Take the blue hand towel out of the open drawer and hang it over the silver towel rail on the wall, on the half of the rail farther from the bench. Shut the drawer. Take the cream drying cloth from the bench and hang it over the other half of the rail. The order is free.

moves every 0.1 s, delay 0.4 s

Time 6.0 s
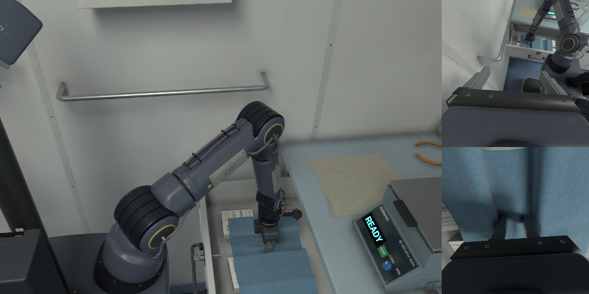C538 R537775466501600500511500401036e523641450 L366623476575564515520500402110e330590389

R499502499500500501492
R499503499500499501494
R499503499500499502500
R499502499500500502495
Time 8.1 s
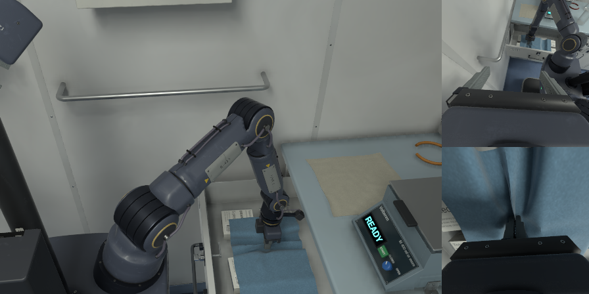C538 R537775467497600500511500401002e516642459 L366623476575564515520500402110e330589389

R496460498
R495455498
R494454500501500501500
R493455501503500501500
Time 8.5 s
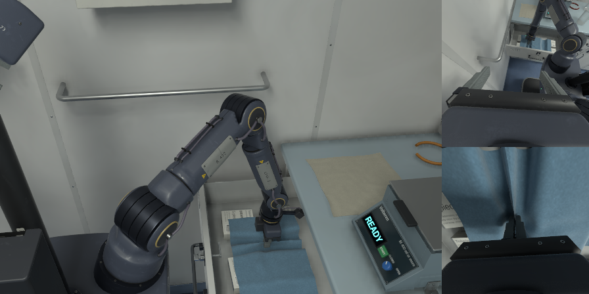C538 R536768466497600500511500401002e511638461 L367623476575564515520500402110e330590389

R493453502505500500500
R491450505509500501500
R488447508513500501500
R487446510516500502500
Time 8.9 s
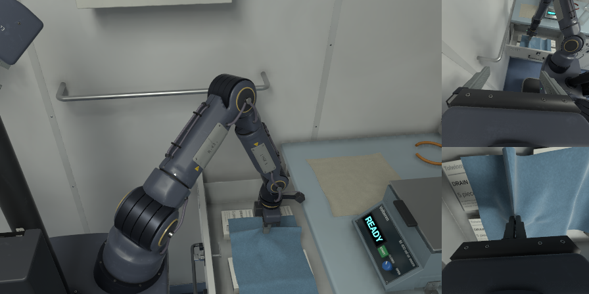C538 R534751467496600502511503401002e504621456 L366623476575564515520500402110e330590389

R486447511518500502500
R487447512519500502500
R486446512519500502500
R486445512520501502500
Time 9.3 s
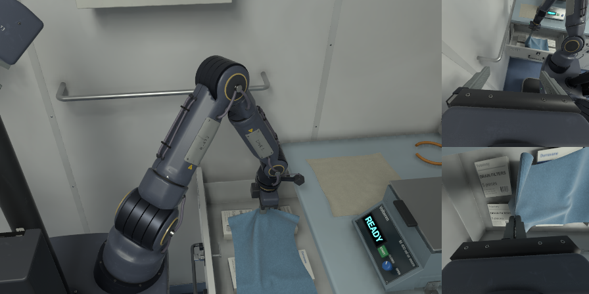C538 R530729470495598519511520403002e498604439 L366623476575564515520500402110e330590389

R486445511520501502500
R485445511519500502500
R483445511519500502500
R481445512519500501500
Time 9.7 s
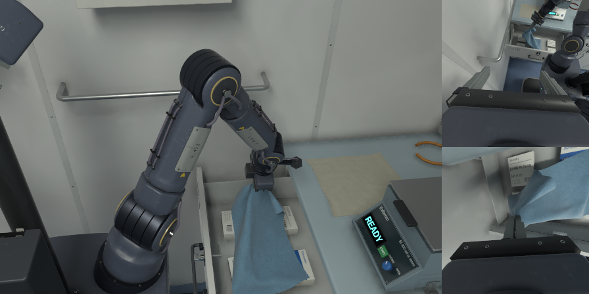C538 R524707475493589545509546412002e492593416 L366623476575564515520500402110e330590389

R477445511519500502500
R474446510519500502500
R471450508518500502500
R467451508517500501500
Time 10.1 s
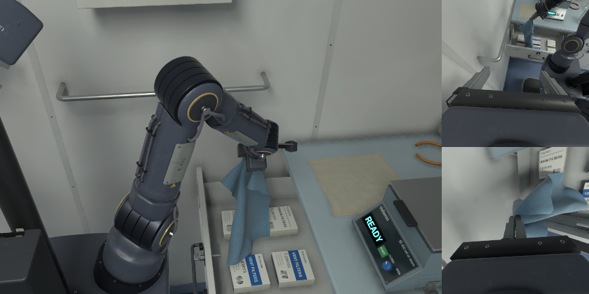C538 R517684480492573568508568427002e483588397 L366623476575564515520500402110e330590389

R465453508516500501500
R462456507515500502500
R458459506514499502500
R456462506513499502500
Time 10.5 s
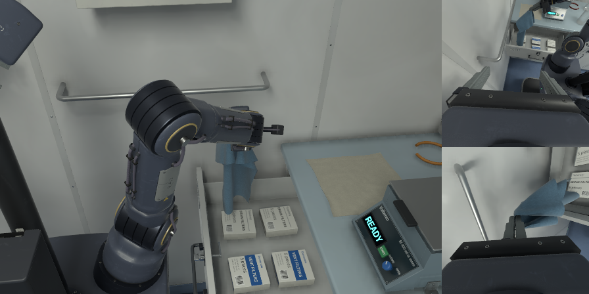C538 R505662484491553584506585447002e475590377 L366623476575564515520500402110e330590389

R455464505512500501500
R455468504511500501500
R457471504510500501500
R459474503509499501500
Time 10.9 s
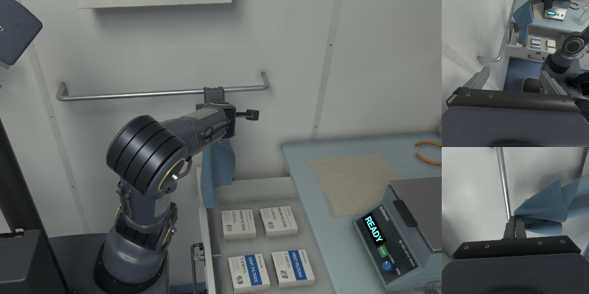C538 R485643488489533594504594467002e473596363 L366623476575564515520500402110e330590389

R458473503509500501500e560519507
R455472503510500501500e552510522
R453468504511500501500e533497531
R451467503511500502500
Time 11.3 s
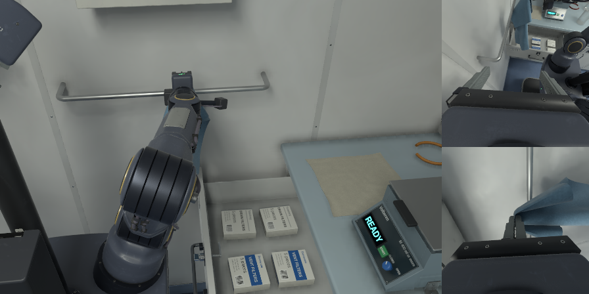C538 R469632489489521597503598479002e483603356 L366623476575564515520500402110e330590389

R452468503511500502500
R452468503511500501500
R451468505511500501500e495480550
R454471507510500501500
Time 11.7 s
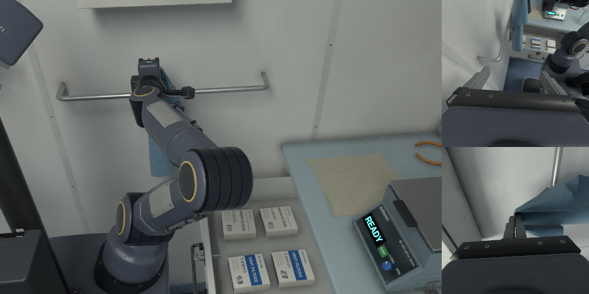C538 R450620491489508599501600492002e498603368 L366623476575564515520500402110e330590389

R460476515509499501500
R471483523507500501500
R482489531504500500500
R491495535502500500500
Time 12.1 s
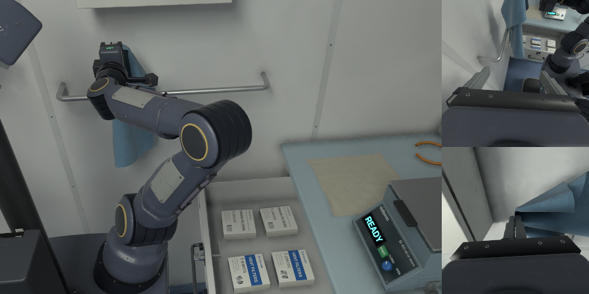C538 R429607493489493599499600507002e496595388 L366623476575564515520500402110e330590389

R496498533
R497500528
R499500516
hold
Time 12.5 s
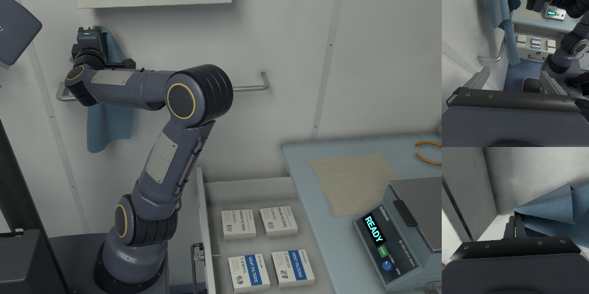C538 R420603508489487599498599513002e489590404 L366623476575564515520500402110e330590389

hold
hold
hold
hold
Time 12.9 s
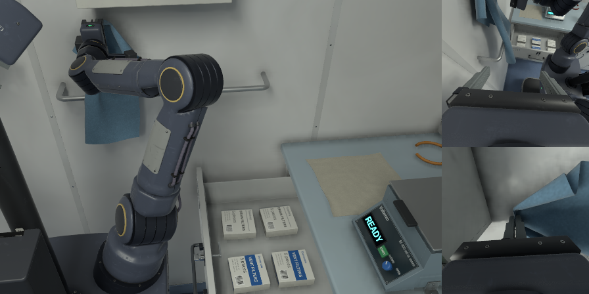C538 R419603514489486598498599513002e486590410 L366623476575564515520500402110e330590389

hold
R501499498
hold
hold
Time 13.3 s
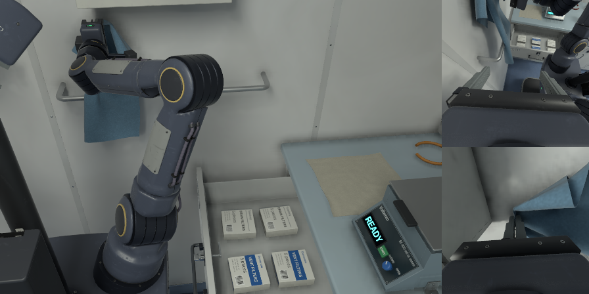C538 R419603514489486598498599513002e486590410 L366623476575564515520500402110e330590389

hold
hold
hold
hold
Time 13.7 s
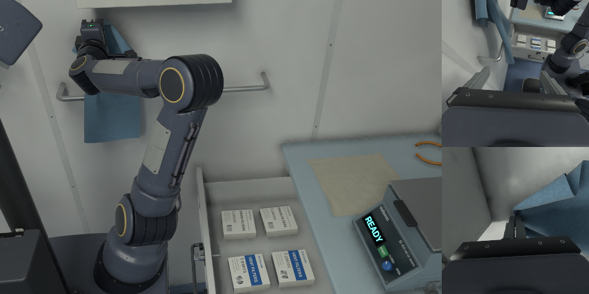C538 R419603513489486598498599513002e486590410 L366623476575564515520500402110e330590389

hold
hold
hold
hold
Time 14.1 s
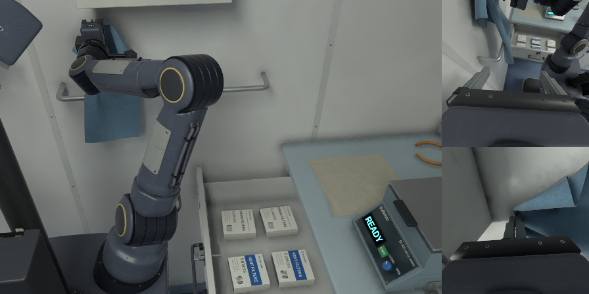C538 R419603513489486598498599513002e486590410 L366623476575564515520500402110e330590389

hold
hold
hold
hold
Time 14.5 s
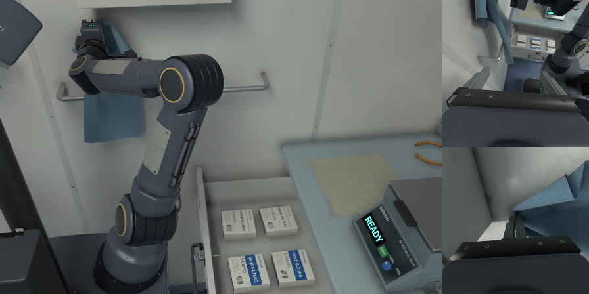C538 R419603513489486598498599513002e486590410 L366623476575564515520500402110e330590389

hold
hold
hold
hold
R501504499497500499500
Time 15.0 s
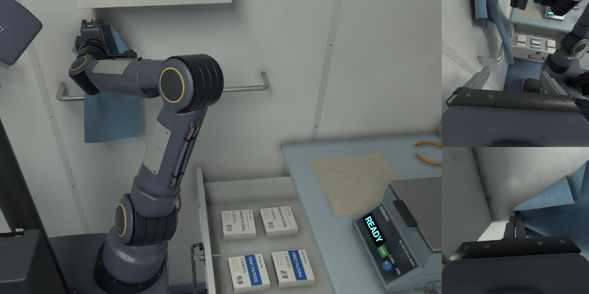C538 R419603513489486598498599513002e486590410 L366623476575564515520500402110e330590389

R501511499493500499500
R501517498488500499500
R500522497485500499500
R500524497483500498500
R501525498482500498500
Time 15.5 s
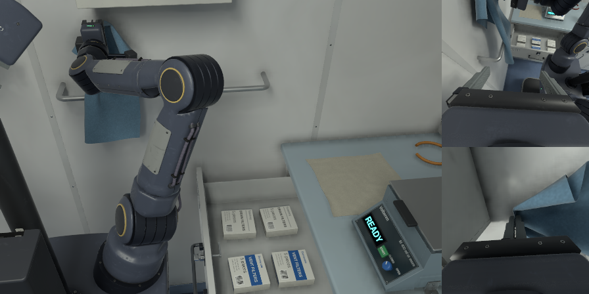C538 R420606514489494599499600506002e486590409 L366623476575564515520500402110e330590389

R501526498481500498500
R501527498481500498500
R500527498482500498500
R500527499482500498500
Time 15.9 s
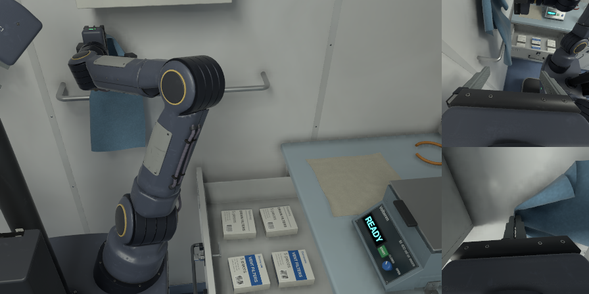C538 R420615513489515598502599485002e487590409 L366623476575564515520500402110e330590389

R500526500482500498500
R500526500482500498500
R501527500482500498500
R501527500482500498500
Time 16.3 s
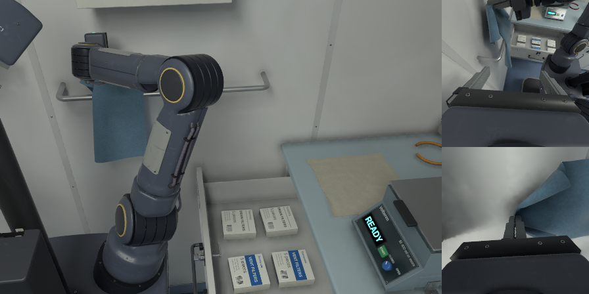C538 R420627513490541591505591460002e485590411 L366623476575564515520500402110e330590389

R500527500482500498500
R500527500482500499500
R500526500485500499500
R501525499487500499500
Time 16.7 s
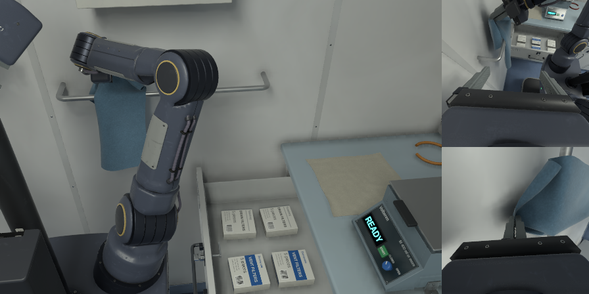C538 R420638513492563577507578437002e483590417 L366623476575564515520500402110e330590389

R501522499489500498500
R501518500491500499500
R500511499
hold
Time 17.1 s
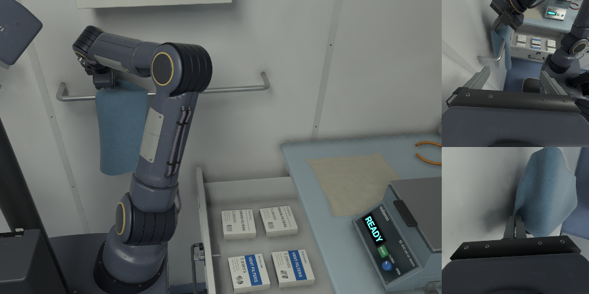C538 R419649514493579561509561421002e480591425 L366623476575564515520500402110e330590389

R500499498500500500500
hold
hold
hold
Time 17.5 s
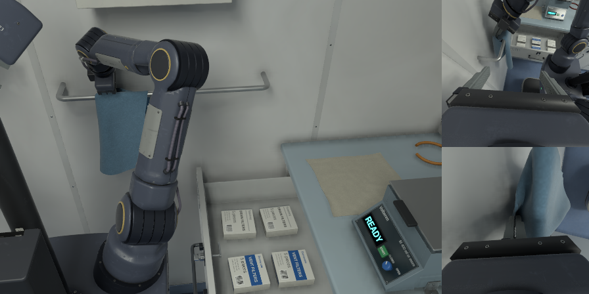C538 R419655514494584554509555417002e479591429 L366623476575564515520500402110e330590389

hold
hold
hold
hold
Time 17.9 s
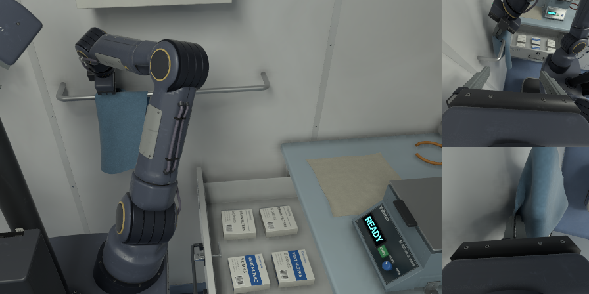C538 R419655514494584554509554417002e479591429 L366623476575564515520500402110e330590389

hold
hold
hold
hold
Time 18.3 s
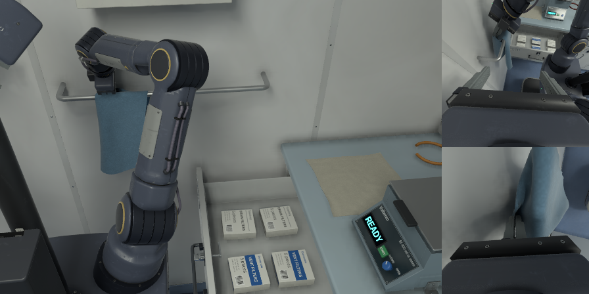C538 R419655514494584554509555417002e479591429 L366623476575564515520500402110e330590389

hold
hold
hold
hold
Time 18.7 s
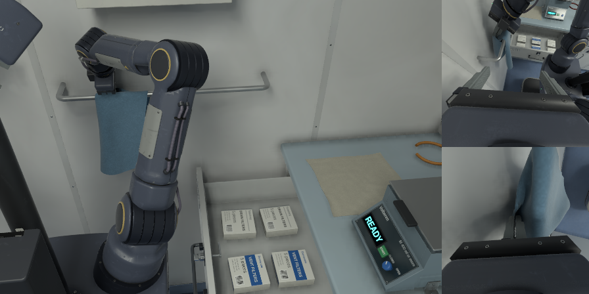C538 R419655514494584554509555417002e479591429 L366623476575564515520500402110e330590389

hold
R501500499
R501500499500500500520
R501499499
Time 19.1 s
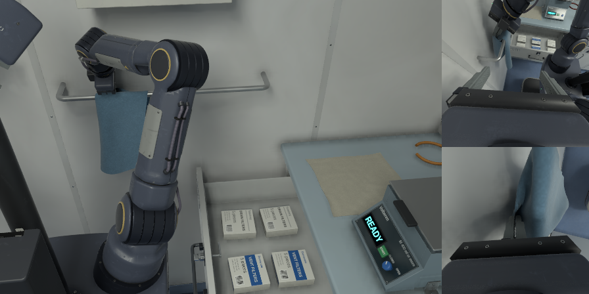C538 R419655514494584554509555417002e479591429 L366623476575564515520500402110e330590389

R500498499
R500498499
R500498499
R501498499
R501497499
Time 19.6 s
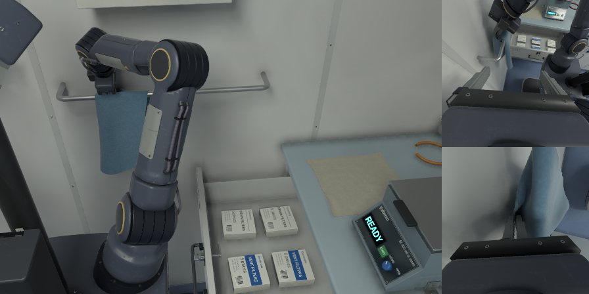C538 R419654514494584554509554417022e479591429 L366623476575564515520500402110e330590389

R501497499
R500496499
R500494499
R500490499
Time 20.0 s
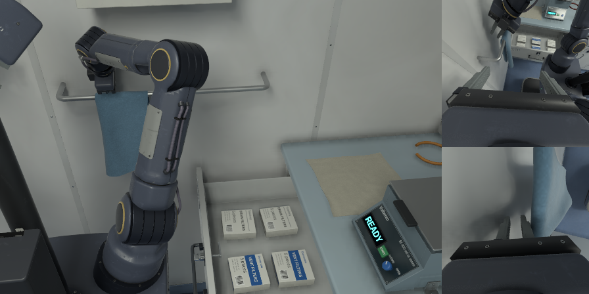C538 R420654514494584554509554417022e479591429 L366623476575564515520500402110e330590389

R501487498502500500500
R500486497506500501500
R500483496510500501500
R501478496513500501508
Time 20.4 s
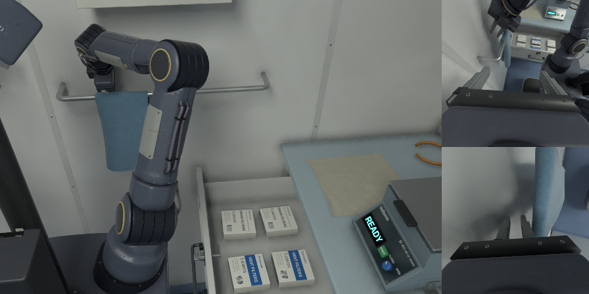C538 R420651514494584554509554417022e479591428 L366623476575564515520500402110e330590389

R503474491514500501500
R506472484514500502521
R510475474510500502500
R515481465504500501511
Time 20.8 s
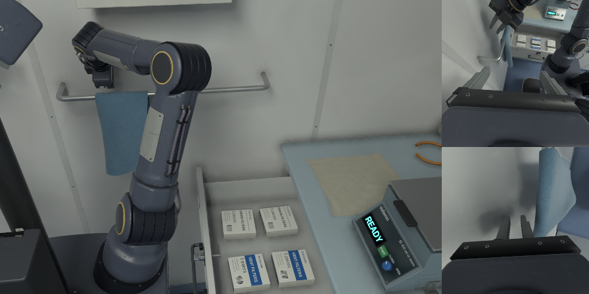C538 R420644513493576564508565424022e481590423 L366623476575564515520500402110e330590389

R514488466
R511492473
R507495483499500499500
R503498492
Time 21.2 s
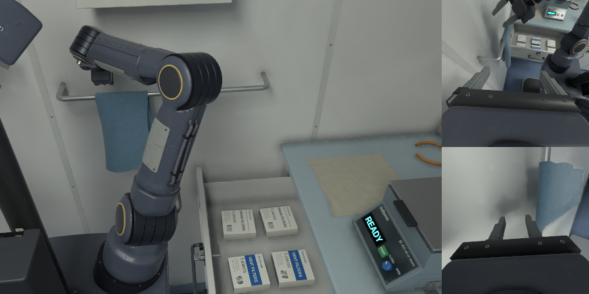C538 R424634501491566574507575434050e487590408 L366623476575564515520500402110e330590389

hold
hold
hold
R512501499
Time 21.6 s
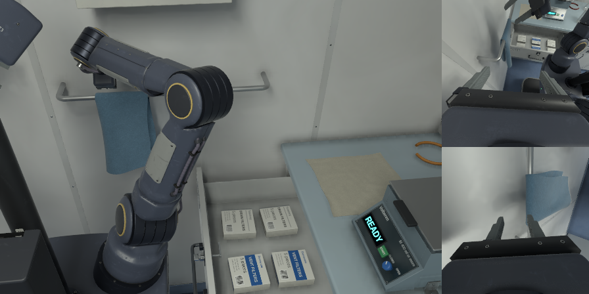C538 R427632496492567574508574434050e490591400 L366623476575564515520500402110e330590389

R524504499500500500504
R538507499
R548509499500500500506
R553510499
